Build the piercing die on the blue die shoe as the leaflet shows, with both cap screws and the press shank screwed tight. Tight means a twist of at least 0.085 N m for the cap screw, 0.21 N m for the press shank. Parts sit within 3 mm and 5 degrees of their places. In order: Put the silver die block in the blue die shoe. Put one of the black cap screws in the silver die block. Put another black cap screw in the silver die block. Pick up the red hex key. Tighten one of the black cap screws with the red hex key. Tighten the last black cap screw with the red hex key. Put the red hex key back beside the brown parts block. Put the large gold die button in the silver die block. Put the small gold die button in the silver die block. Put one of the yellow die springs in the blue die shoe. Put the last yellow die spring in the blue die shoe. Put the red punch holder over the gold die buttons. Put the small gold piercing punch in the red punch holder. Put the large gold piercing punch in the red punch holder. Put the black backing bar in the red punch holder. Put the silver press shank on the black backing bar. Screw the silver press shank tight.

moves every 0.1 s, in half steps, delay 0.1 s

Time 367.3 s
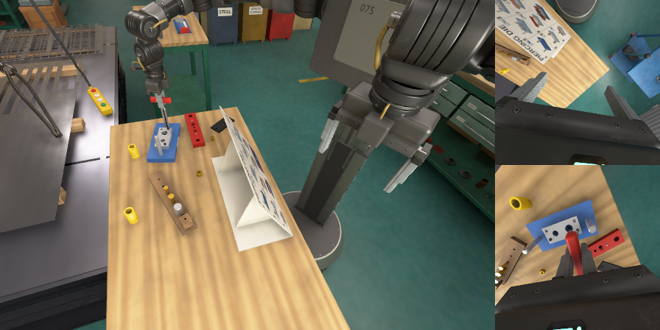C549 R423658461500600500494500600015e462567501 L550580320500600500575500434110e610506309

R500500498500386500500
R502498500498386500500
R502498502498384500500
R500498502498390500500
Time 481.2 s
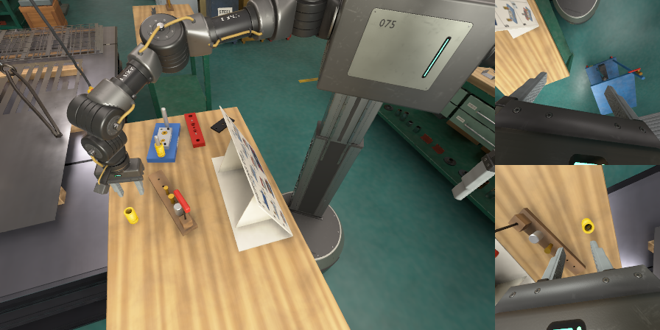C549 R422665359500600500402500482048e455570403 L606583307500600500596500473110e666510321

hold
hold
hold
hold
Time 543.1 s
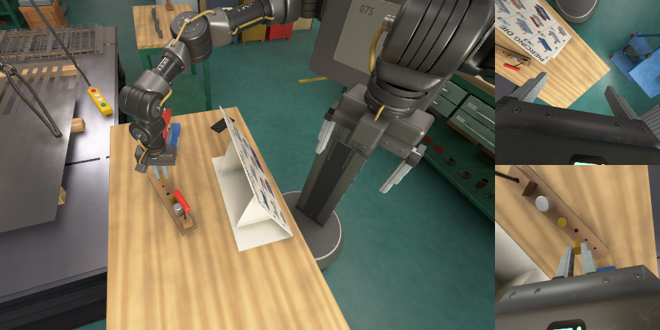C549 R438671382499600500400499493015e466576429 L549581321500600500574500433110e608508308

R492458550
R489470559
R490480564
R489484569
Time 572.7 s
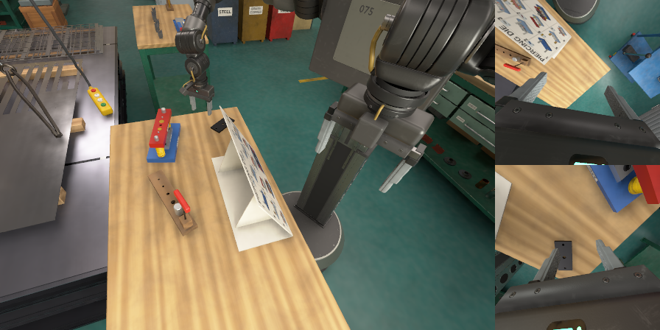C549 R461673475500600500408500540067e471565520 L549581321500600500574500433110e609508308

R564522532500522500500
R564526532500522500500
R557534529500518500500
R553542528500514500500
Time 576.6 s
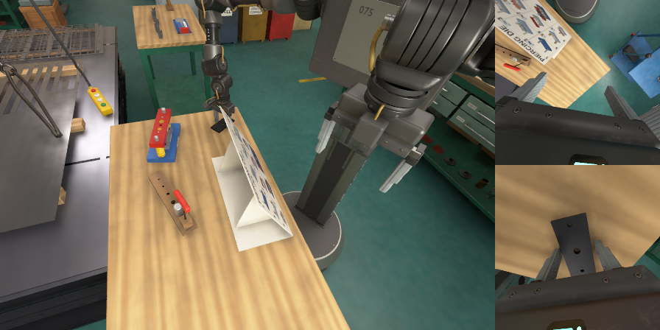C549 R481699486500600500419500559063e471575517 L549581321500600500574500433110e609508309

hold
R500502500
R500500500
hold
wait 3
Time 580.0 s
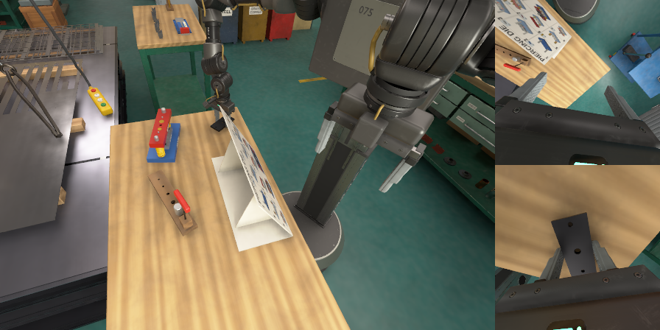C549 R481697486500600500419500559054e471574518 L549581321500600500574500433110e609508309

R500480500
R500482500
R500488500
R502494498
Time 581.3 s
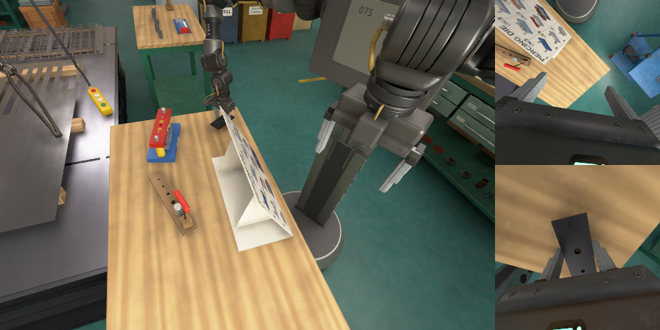C549 R481694486500600500419500559054e472572520 L549581321500600500574500433110e609508309

R500484498
R500474498
R498464498500498500500
R497456496500496500500
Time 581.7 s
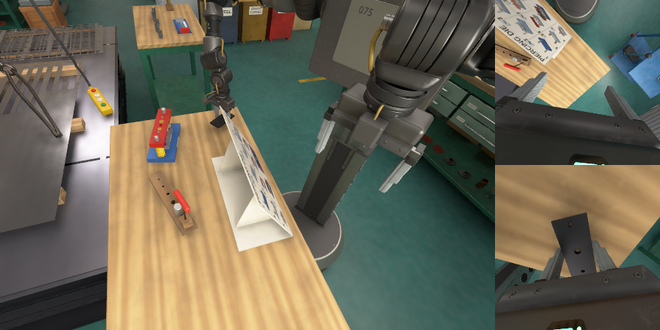C549 R481691486500600500419500559054e472570521 L549581321500600500574500433110e609508309

R495454495500494500500
R491456493502492500500
R484462486500490500500
R479466481500488500500
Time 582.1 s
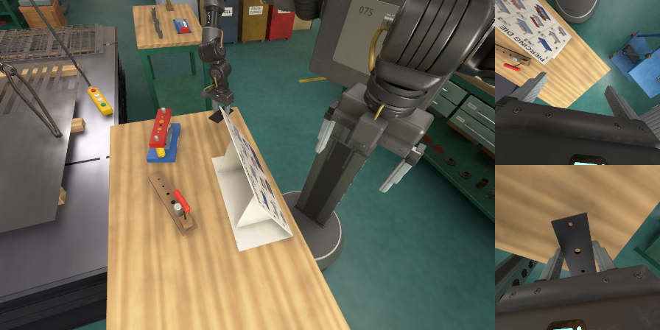C549 R480683485500600500417500556054e474566525 L549581321500600500574500433110e609508309

R474468478500488500500
R474468478500488500500
R474468478500486500500
R474468480500486500500
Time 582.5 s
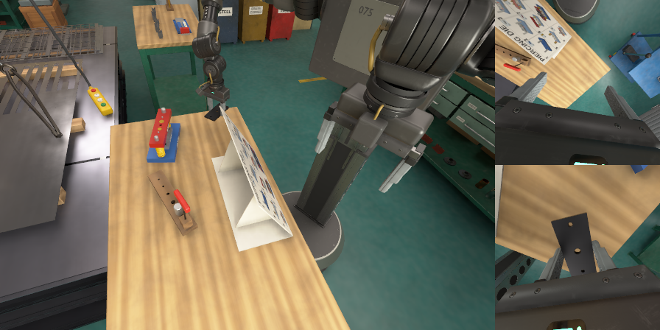C549 R475677481500600500413500549054e474564525 L549581321500600500574500433110e609508309

R474468478500486500500
R474468478500488500500
R472468476500486500500
R470472477500486500500
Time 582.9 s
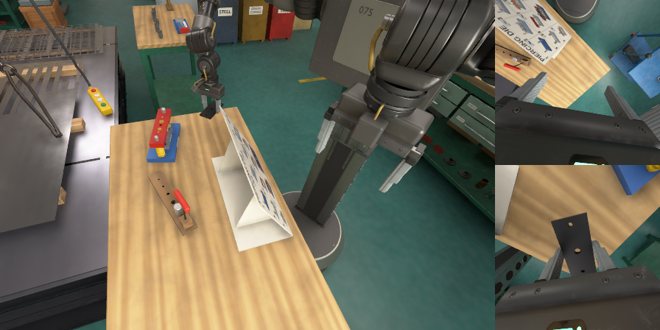C549 R470672477501600500408501540054e474563524 L549581321500600500574500433110e609508309

R469482475500486500500
R467490471500486500500
R465494471500484500500
R463492472500484502500
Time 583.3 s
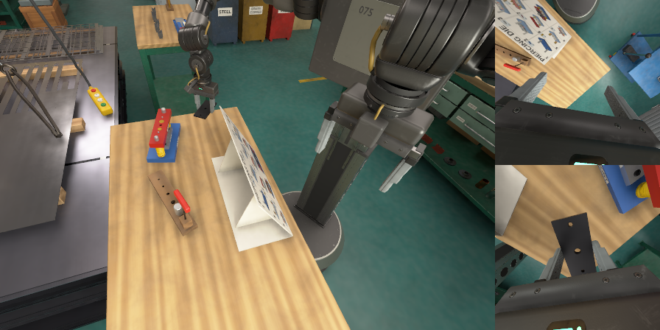C549 R463669472501600500405501531054e472563521 L549581321500600500574500433110e609508309

R465490471500484502500
R467490471500486500500
R467492473500484500500
R463494474500484500500
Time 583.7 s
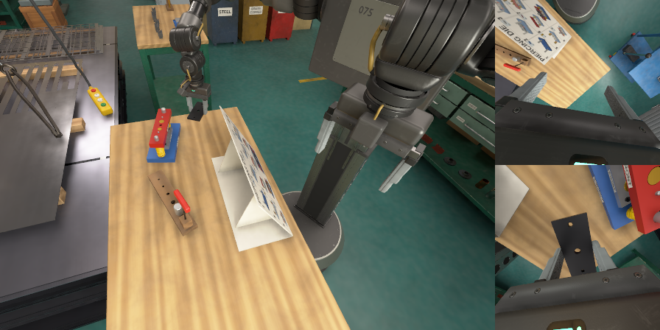C549 R456668466501600500402501521054e469565516 L549581321500600500574500433110e609508309

R463494474500484502500e483500468
R463494474500486500500
R465492473500486500500
R466492475500486500500
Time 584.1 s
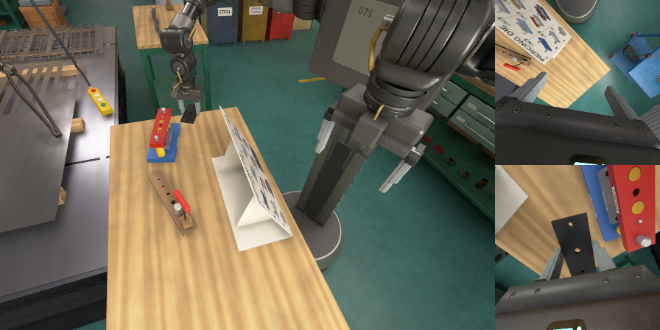C549 R449667461501600500401501511054e465565511 L549581321500600500574500433110e609508309

R465492473500486502500
R466496477500488502500
R464500478500490500500
R462504480500492500500
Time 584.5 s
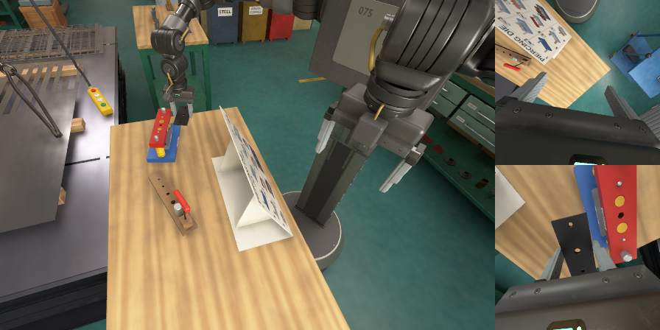C549 R442667456500600500400500502054e463566505 L549581321500600500574500433110e609508309

R460504478500492500500
R462504480500492500500
R462502478500492502500
R466502481500494502500
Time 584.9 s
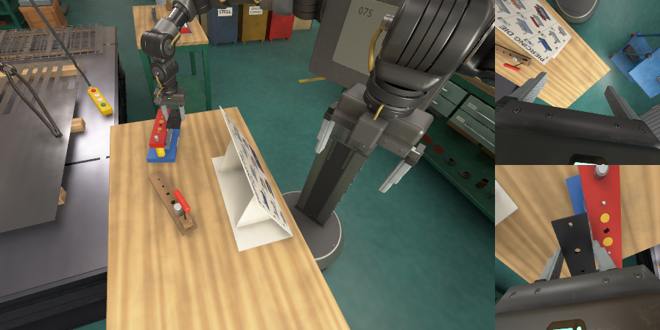C549 R435668452501600500400501497054e461567498 L549581321500600500574500433110e609508309

R473500484500494502500
R482500489
hold
hold
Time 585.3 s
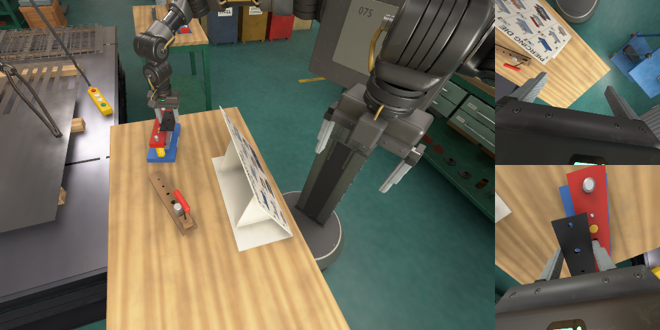C549 R429669450500600500400500493054e459568493 L549581321500600500574500433110e609508309

hold
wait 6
R498496500
R492498499
R488498498
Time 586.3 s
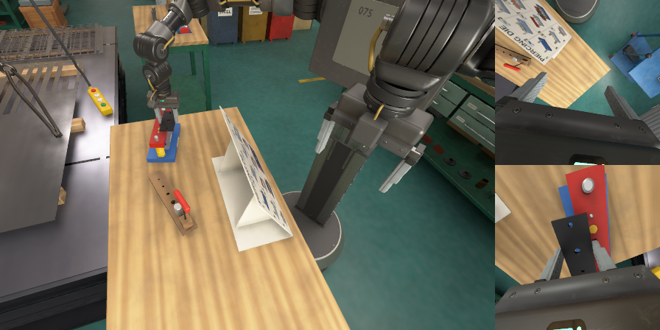C549 R429669450500600500400500493054e459569493 L549581321500600500574500433110e609508309

R487498496
R488498498
R489498498
R490498500
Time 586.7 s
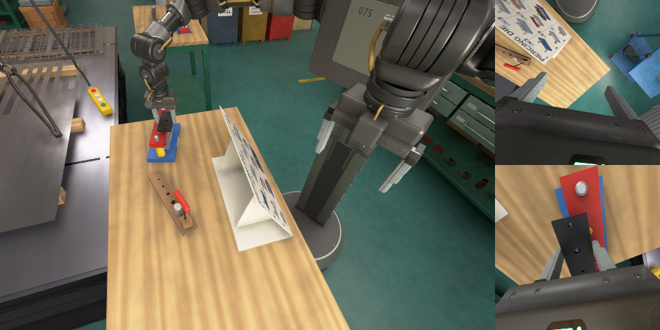C549 R427669449500600500400500493054e459569491 L549581321500600500574500433110e609508309

R489498498
R488498498
R488498498
R488498498500500500500
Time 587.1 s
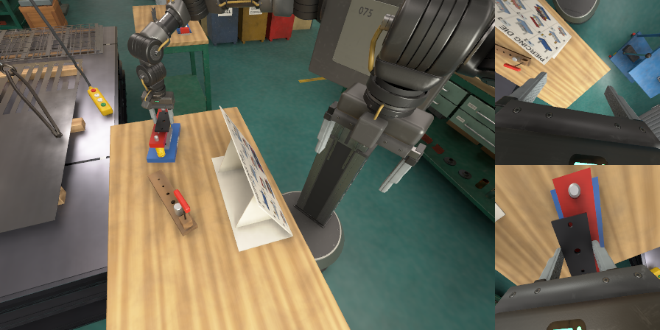C549 R425669449500600500400500493054e458569489 L549581321500600500574500433110e609508309

R488500500
R490500500
R490502500
R491500497
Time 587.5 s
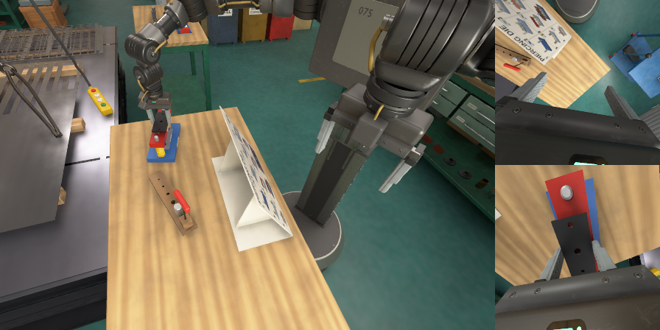C549 R422670449500600500400500493054e458570487 L549581321500600500574500433110e609508309

R496500499
R498500500
hold
hold
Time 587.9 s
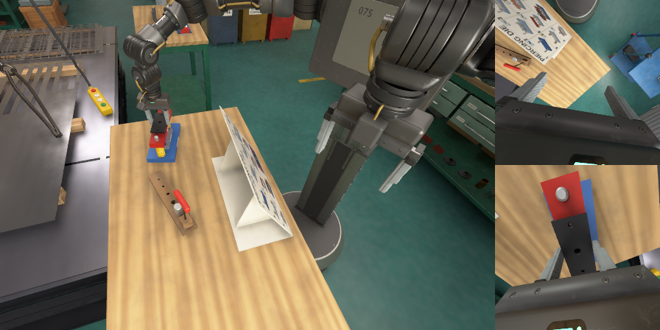C549 R421671448500600500400500493054e458570486 L549581321500600500574500433110e609508309

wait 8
R502498500
R502500500
hold
R502500500
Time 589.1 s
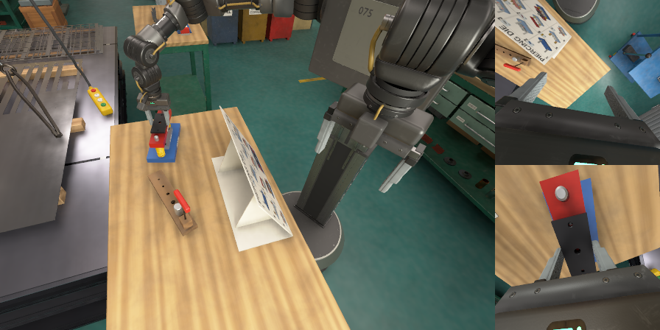C549 R421671449500600500400500493054e458571486 L549581321500600500574500433110e609508309

hold
hold
R500498498
R500500498
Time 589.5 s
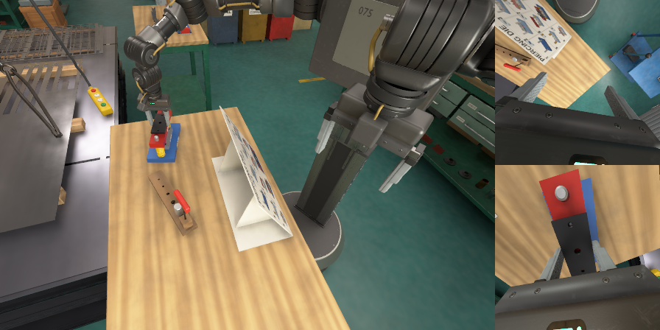C549 R421672449500600500400500493054e458571486 L549581321500600500574500433110e609508309

hold
R502500500
R502502500
hold
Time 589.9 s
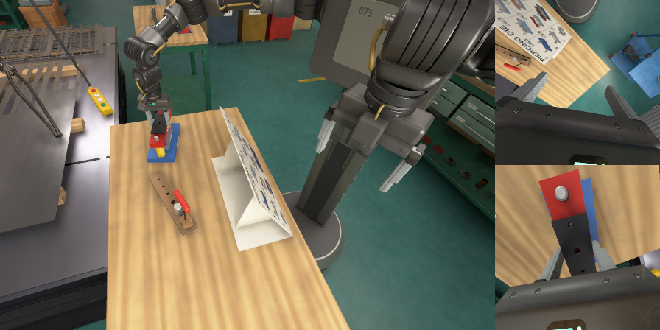C549 R421672448500600500400500493054e458571485 L549581321500600500574500433110e609508309

R502500500
R502498500
hold
R502498500
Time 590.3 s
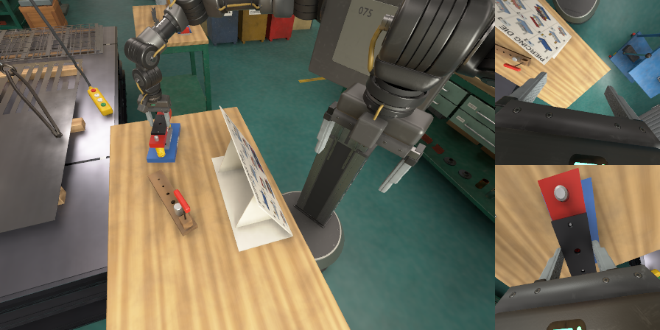C549 R421673448500600500400500493054e458572485 L549581321500600500574500433110e609508309

R500500500
hold
R500502500
R502502500
R502504500
hold
R500498500
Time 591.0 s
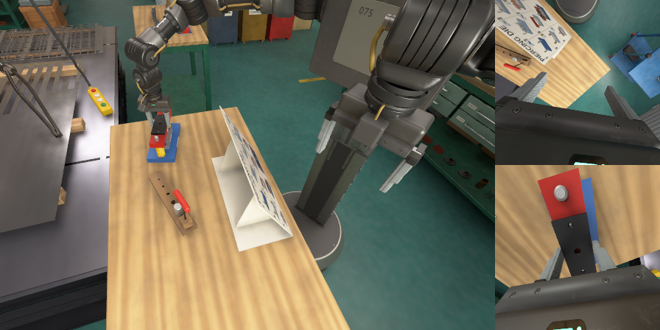C549 R421673448500600500400500493054e458572485 L549581321500600500574500433110e609508309

hold
hold
hold
hold
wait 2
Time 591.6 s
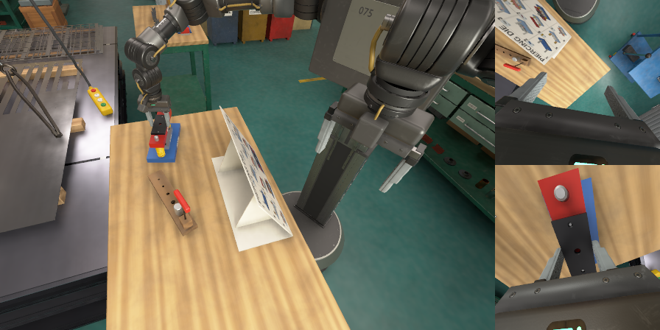C549 R421673448500600500400500493054e458572485 L549581321500600500574500433110e609508309

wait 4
R502498500500500500514
R502500500500500500512
hold
hold
hold
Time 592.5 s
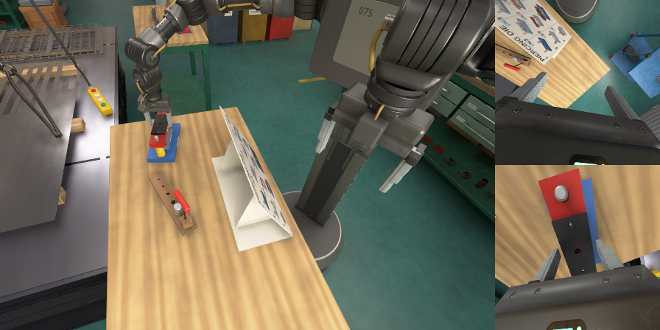C549 R421673448500600500400500493068e458572485 L549581321500600500574500433110e609508309

hold
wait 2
R500486502
R500472500500498500503
R503458491498498500500
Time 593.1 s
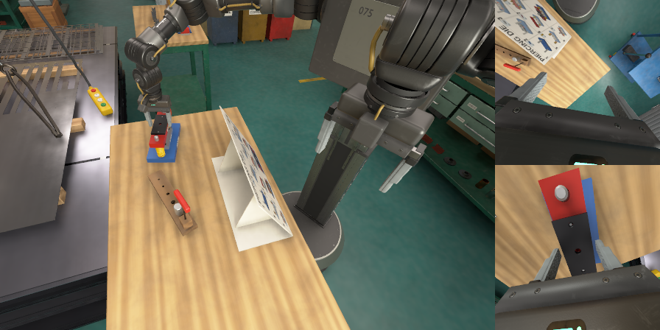C549 R421672449500600500400500493066e458571485 L549581321500600500574500433110e609508309

R508454476494498499494
R517462457488498498500
R520472440484496499487
R525480431481496497500
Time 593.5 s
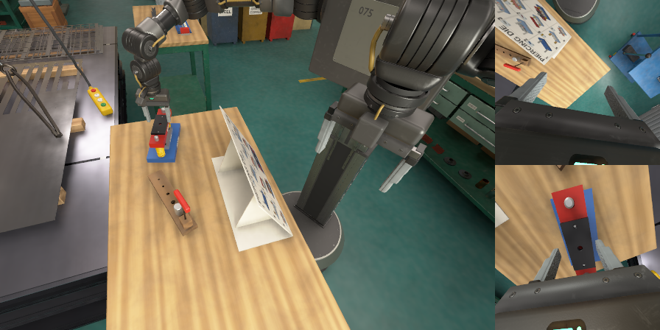C549 R422664444501600496400500492060e458568488 L549581321500600500574500433110e609508309

R524482427479496497500
R526490425477496498500
R528500426477496498496
R531508430477496498500
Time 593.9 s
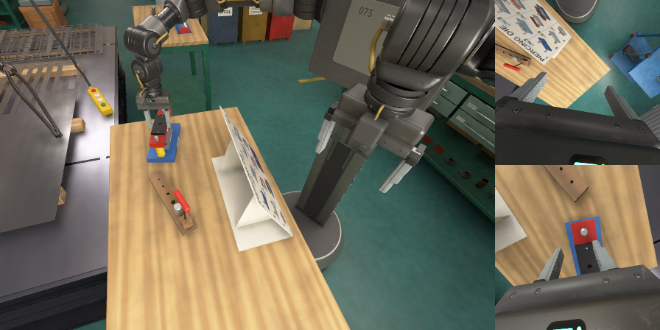C549 R427661431502599483401500489056e458568488 L549581321500600500574500433110e609508309

R529512430477496496500
R529514430475496496500
R531514428475496496496
R531514430475498498500
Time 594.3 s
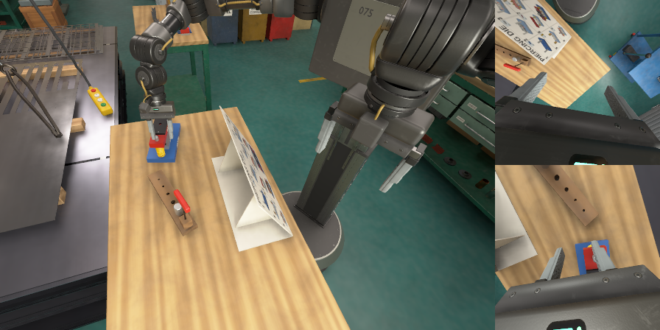C549 R432663417505595468401501486052e458571487 L549581321500600500574500433110e609508309

R531512430475498496500
R529512432475496496500
R531514430475496496496
R533516430475496496500
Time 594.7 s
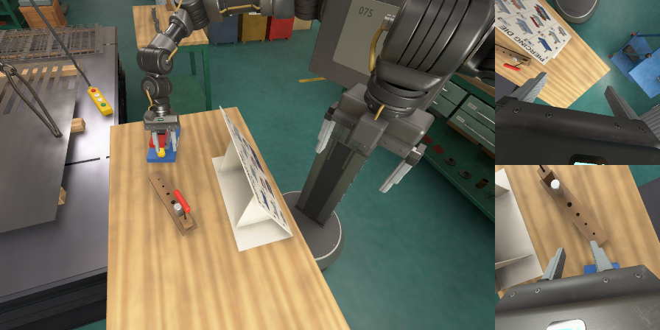C549 R438666404508588454401501484048e459576485 L549581321500600500574500433110e609508309

R531514430475498496500
R531512430475496496500
R529514432477496496500
R528522435483498497500
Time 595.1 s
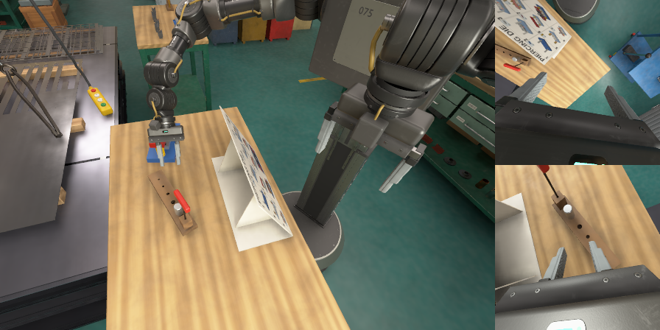C549 R444669390512580441402501482044e460583481 L549581321500600500574500433110e609508309

R522530440492500499503e505528455
R519538442496500501500
R513542445
R513544445500500500495
